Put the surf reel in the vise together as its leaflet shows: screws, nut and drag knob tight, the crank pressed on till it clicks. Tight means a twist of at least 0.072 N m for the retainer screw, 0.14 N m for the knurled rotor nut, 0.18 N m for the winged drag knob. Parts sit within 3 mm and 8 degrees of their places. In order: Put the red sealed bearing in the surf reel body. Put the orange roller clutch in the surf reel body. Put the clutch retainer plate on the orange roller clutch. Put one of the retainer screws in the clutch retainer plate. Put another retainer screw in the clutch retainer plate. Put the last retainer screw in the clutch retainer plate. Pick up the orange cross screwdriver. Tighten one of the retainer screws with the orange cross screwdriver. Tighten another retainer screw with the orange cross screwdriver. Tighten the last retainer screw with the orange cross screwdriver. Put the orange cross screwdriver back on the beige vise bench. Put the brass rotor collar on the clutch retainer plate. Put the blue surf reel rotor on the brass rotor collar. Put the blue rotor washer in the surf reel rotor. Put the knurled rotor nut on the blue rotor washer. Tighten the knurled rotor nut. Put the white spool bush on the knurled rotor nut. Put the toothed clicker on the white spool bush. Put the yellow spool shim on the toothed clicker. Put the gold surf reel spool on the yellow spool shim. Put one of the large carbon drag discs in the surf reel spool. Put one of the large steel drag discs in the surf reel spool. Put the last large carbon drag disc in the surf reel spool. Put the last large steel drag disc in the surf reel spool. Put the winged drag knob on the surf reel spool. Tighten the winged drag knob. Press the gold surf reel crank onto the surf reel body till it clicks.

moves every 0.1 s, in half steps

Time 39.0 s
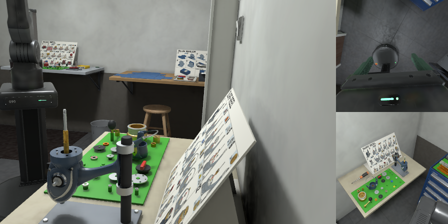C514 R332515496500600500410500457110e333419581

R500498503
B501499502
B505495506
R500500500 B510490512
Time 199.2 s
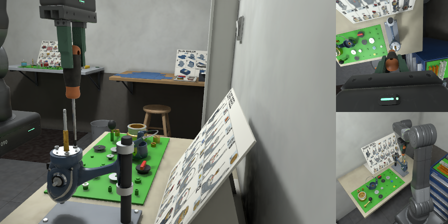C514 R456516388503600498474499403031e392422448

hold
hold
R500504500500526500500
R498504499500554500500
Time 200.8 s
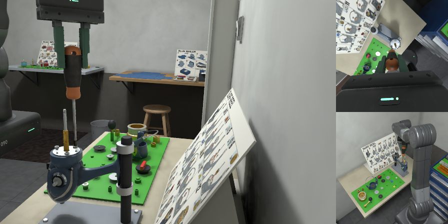C514 R456516388501600496414499449031e392422448

R497502500498532499500
R497502500498536499500
R497502500498534499500
R498502499500522500500
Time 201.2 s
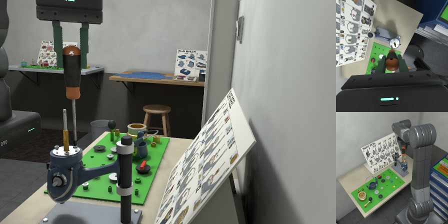C514 R455516388500600496404499471031e393422448

hold
R499502502498504499500
R499502502
hold
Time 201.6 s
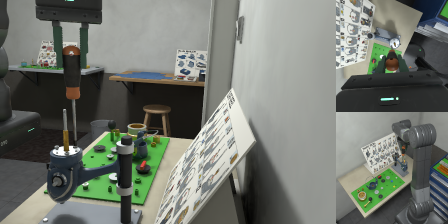C514 R455516388500600496404499473031e393422448

R500500500500496500500
R500492503498474499500
R500480503498446499500
R500476503498418499500
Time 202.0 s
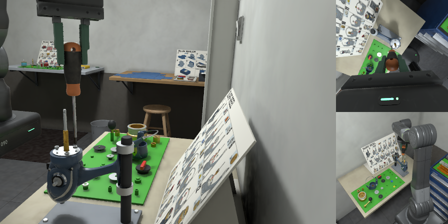C514 R456514388501600496415499447031e392422449

R499484504500398500500
R500492506500390500500
R498494509500388500500
R492496512500386500500
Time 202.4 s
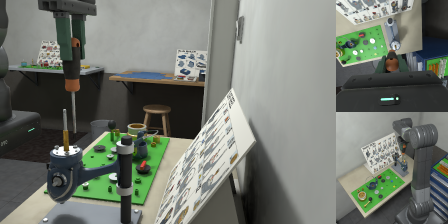C514 R456512389504600498482499402031e390421449

R485498514500386500500
R477498512500388500500
R471496509500388500500
R470498501500388500500
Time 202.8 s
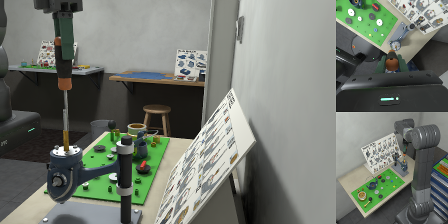C514 R451512391504600502562499421031e387420451

R472500492500386500500
R479500485500386500500
R486498483500388500500
R490498487500388500500
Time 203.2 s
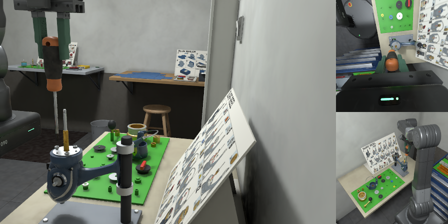C514 R447512388501600505600499494031e387420449

R493498489498386499500
R494500495498386499500
R494500500500396500500
R497498503500434500500
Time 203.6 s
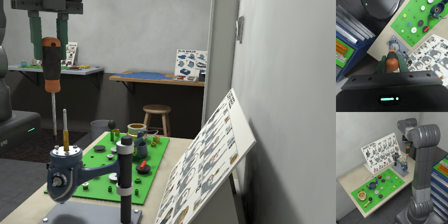C514 R446513387498600504575499567031e388421448

hold
hold
R497498503500500500500
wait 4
R500504500
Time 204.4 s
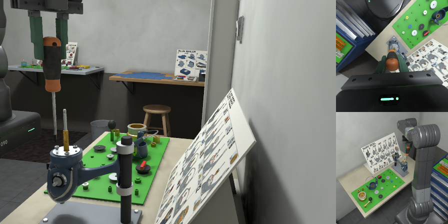C514 R446512387498600504572499570031e388421448

R500510500
R500514500
R502512501498506499500
R502510501498544499500
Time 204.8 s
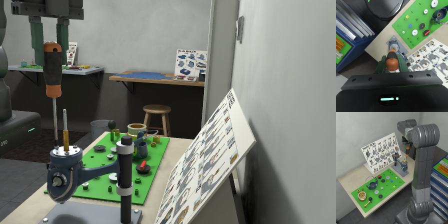C514 R446515386498600504573499569031e389421447

R502508501500586500500
R502508501500606500500
R503508500499612502500
R503508500499612502500
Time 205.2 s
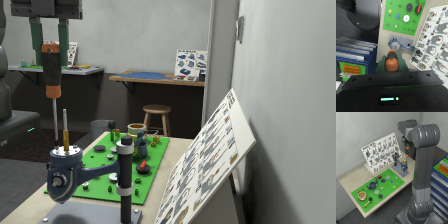C514 R447515387501600504600499504031e389421447

R503508500500612500500
R501508498500610500500
R501508498499610502500
R501510498499612502500
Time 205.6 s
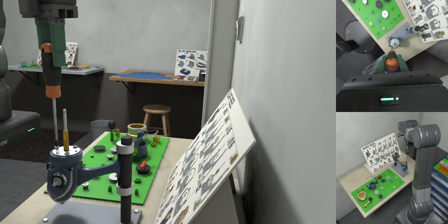C514 R448515386504600503570499429031e388421448

R503508497500612500500
R503506497500610500500
R501506498500610500500
R498506499498612499500
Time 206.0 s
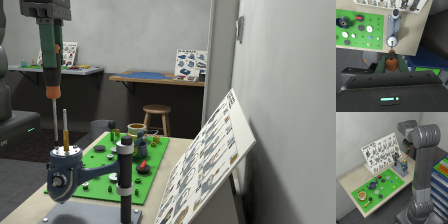C514 R448516385503600499495499400031e388421448

R498506499498612499500
R498506499498610499500
R498506499500610500500
R498506499498610499500
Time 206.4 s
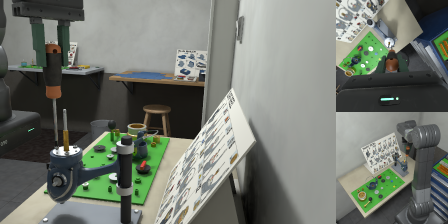C514 R447516385501600496423499436031e388421448

R498506499498612499500
R497506500498612499500
R497506500498610499500
R496506502498610499500
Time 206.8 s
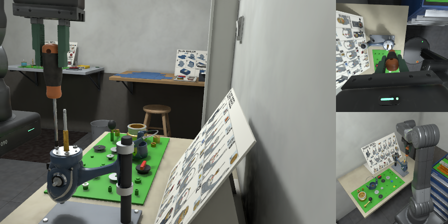C514 R447516385498600496400498503031e389421448

R496506502498612499500
R496506502498612499500
R497506503498610499500
R497506503498610499500
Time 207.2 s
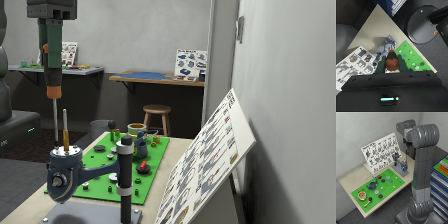C514 R446516385496600499443498582031e390421447

R497506503498612499500
R499506504498612499500
R499504504497598500500
R500496500499530502500
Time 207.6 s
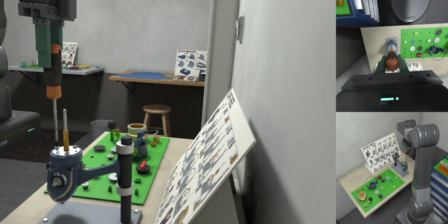C514 R446516386496600502518499598031e390421447

R500490497500456500500
R500488497498410499500
R498492499498390499500
R500496497500384500500
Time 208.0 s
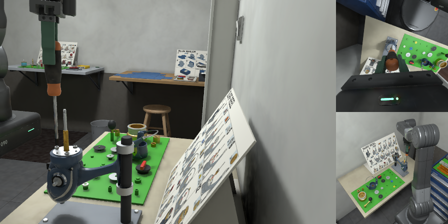C514 R446514385496600499464499593031e389421448

R503498497500382500500
R504498498500382500500
R501498498500382500500
R500498500500382500500
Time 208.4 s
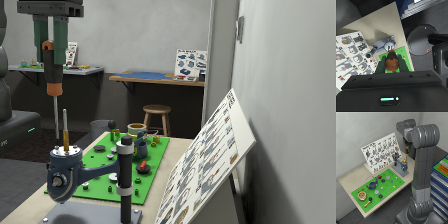C514 R447514384498600497405499531031e389421448

R499498502500382500500
R500498503500382500500
R502498504500382500500
R502498504500382500500
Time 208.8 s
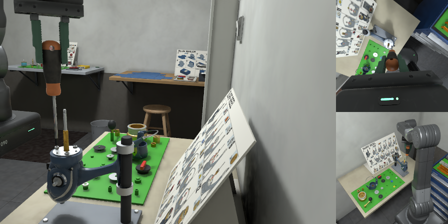C514 R448514384501600496416499445031e388421449

R500498506500382500500
R499498507500382500500
R499498507500382500500
R499498507500382500500
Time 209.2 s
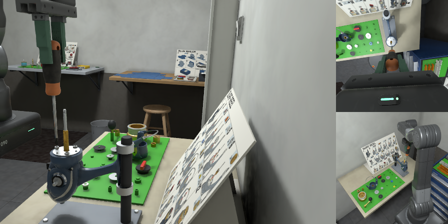C514 R448514385504600499490499401031e387420449

R498498506500382500500
R498498506500382500500
R498498506500382500500
R496498505500382500500
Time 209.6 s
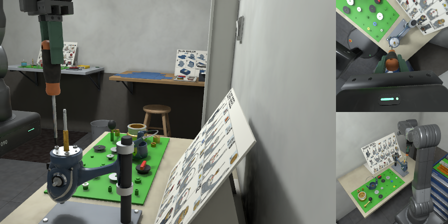C514 R448514386503600502571499429031e388421448

R496498505500390500500
R497506503498432499500
R499514502498476499500
R500510500500496500500
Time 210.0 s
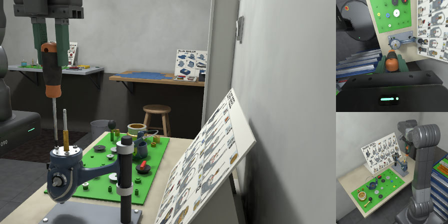C514 R447515387502600503597499475031e388421448

hold
R497502500500500500500
hold
hold
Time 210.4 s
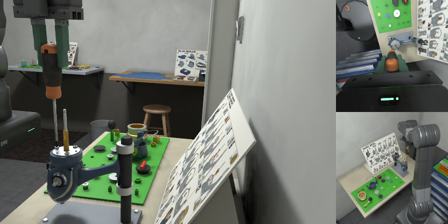C514 R447516386502600504597499475031e389421447

R502504501499548502500
R503504500499596502500
R501506498499616502500
R501506498500618500500
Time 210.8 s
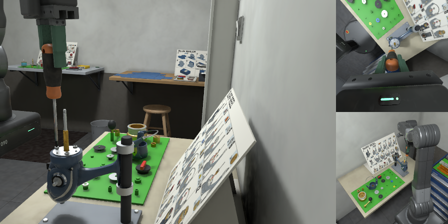C514 R448516386503600502569499427031e388421448

R501506498500616500500
R500506497500616500500
R498506499500618500500
R498506499500618500500
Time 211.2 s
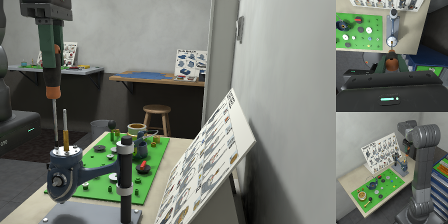C514 R448516385503600499500499400031e388421448

R498506499500616500500
R500506497500616500500
R498506499498618499500
R497506497498618499500
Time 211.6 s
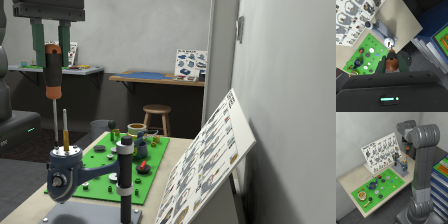C514 R448516384500600497417498444031e389421448

R496506499498618499500
R496506499498618499500
R496506502498616499500
R496506502498616499500
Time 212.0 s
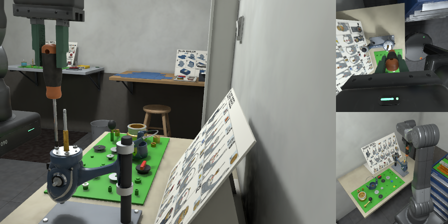C514 R447516384497600498404498527031e389421448

R496506502498618499500
R497506503498618499500
R497506503497618500500
R499506504497616500500
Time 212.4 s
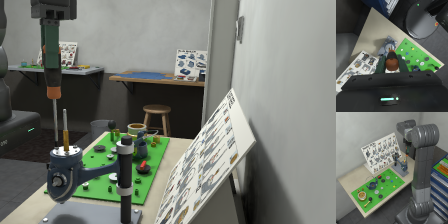C514 R446516385496600500458498591031e390422447

R500504503497616500500
R500502503497604500500
R499494502497536497500
R498488499497458497500
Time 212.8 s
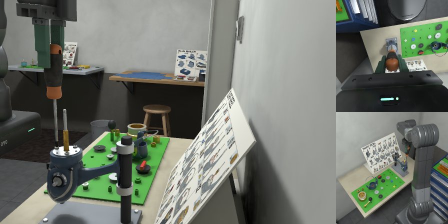C514 R446516386496600503517498598031e390422447

R500486497498410499500
R501494498500390500500
R498498499500384500500
R498500499500382500500
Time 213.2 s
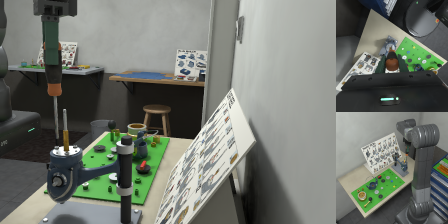C514 R446514385496600499444499583031e389421448

R500498500500382500500
R502500501500382500500
R502500501500382500500
R502500501500382500500
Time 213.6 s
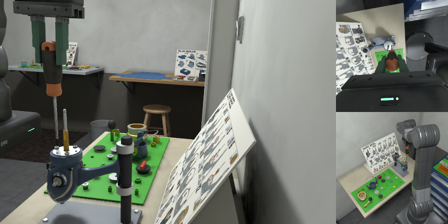C514 R447514384498600497400499509031e388421448

R503498503500382500500
R503498503500382500500
R502498504500382500500
R500496503500382500500
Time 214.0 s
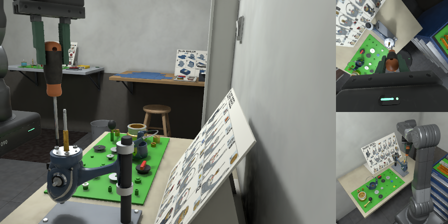C514 R448515385502600497430499428031e388421449

R500496503500382500500
R499498504500382500500
R498498506500382500500
R498498506500382500500
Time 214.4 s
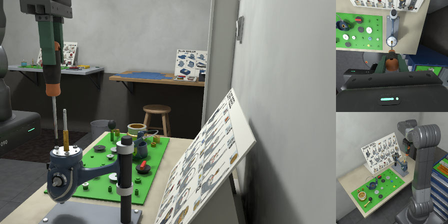C514 R448514385504600500512499401031e388421448

R498500506500382500500
R498500506500382500500
R496498505500382500500
R496500505500390500500
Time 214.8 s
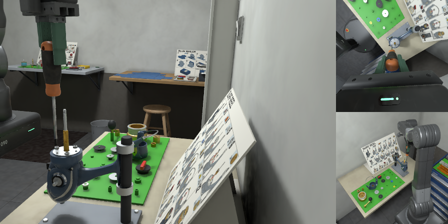C514 R447514386502600503585500447031e388421448

R496506505500432500500
R497512503498476499500
R499510502
R499510502500500500500
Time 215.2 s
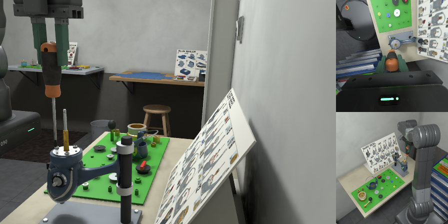C514 R447515387502600503597499475031e388421448

hold
hold
R502510501500548500500
R503510500500596500500
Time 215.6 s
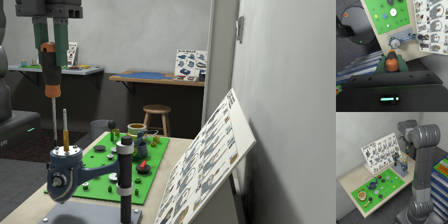C514 R447515386502600503588499453031e388421448

R503510500500616500500
R504510498500618500500
R503510497498618499500
R500510497498616499500
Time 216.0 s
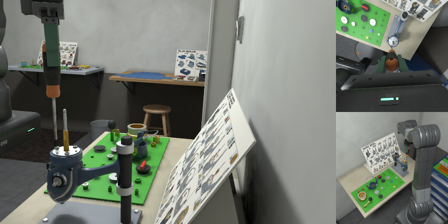C514 R448515386503600500521499402031e388421448

R498512496498616499500
R500512494498618499500
R498512496498618499500
R498512496498618499500
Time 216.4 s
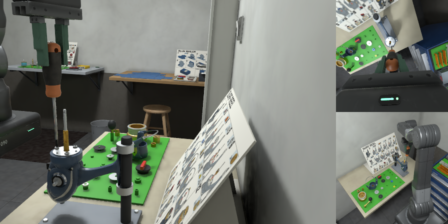C514 R448515385502600498440500420031e388421448

R497512497497618500500
R497512497497618500500
R494512498497616500500
R494512498498616499500
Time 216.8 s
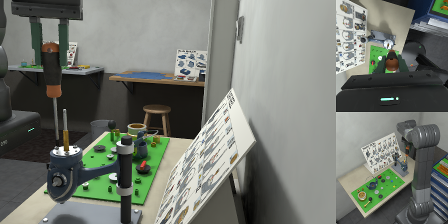C514 R447515384500600497400499494031e389421448

R493512499499618502500
R494510500499618502500
R496510502499618502500
R496512502499618502500
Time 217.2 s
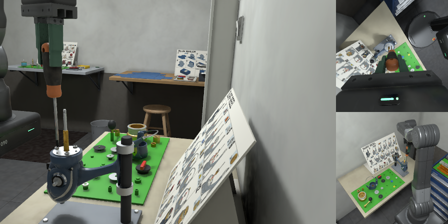C514 R446515385497600499431499572031e389421448

R496510505499618502500
R496510505499618502500
R499510504499618502500
R499510504499604502500
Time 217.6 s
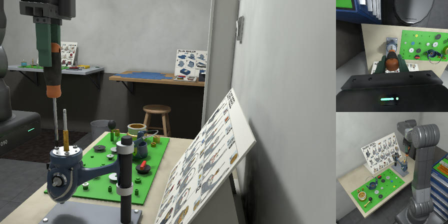C514 R446515386497600502510499600031e389421447

R500502503499534502500
R502494501499458502500
R501492498500410500500
R500494497500390500500
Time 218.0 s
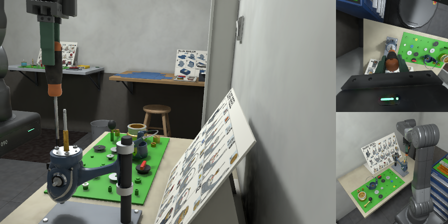C514 R446514385496600500474499597031e389421448

R500498497500384500500
R501498498500382500500
R500498497500382500500
R498498499500382500500
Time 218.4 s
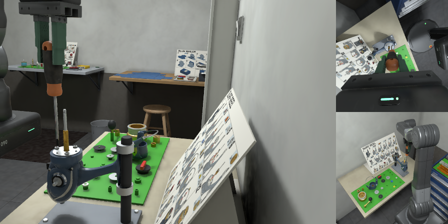C514 R447514384497600497409499541031e389421448

R500498500500382500500
R503500503500382500500
R503500505500382500500
R503498505500382500500
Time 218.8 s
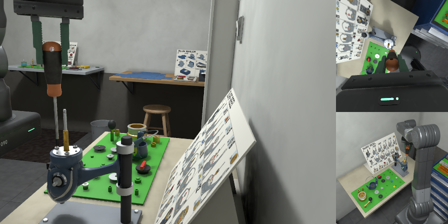C514 R448515385501600496411499455031e388421449

R502496504500382500500
R502498504500382500500
R500498506500382500500
R499498507500382500500
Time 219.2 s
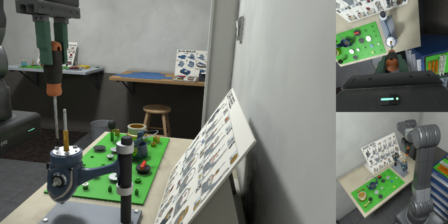C514 R448514385503600498479499402031e388421449

R496498507500382500500
R495498506500382500500
R496498505500382500500
R497500503500382500500
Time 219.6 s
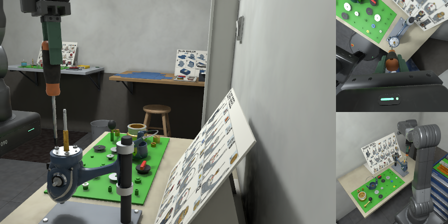C514 R448514386503600502562499422031e388421448

R496500505500382500500
R496500505500390500500
R497508503498430499500
R499514502
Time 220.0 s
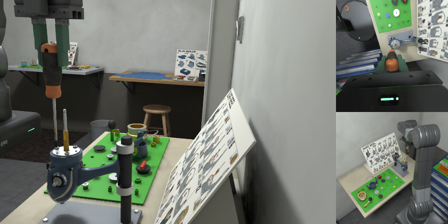C514 R447516387502600503597499475031e388421448

R499510502500496500500
R499506502
hold
hold
R500504503500550500500
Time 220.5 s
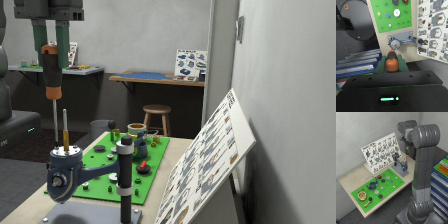C514 R447516387502600503597499475031e389421448

R503504503500598500500
R503504500500614500500
R503504500500616500500
R501504498501618498500
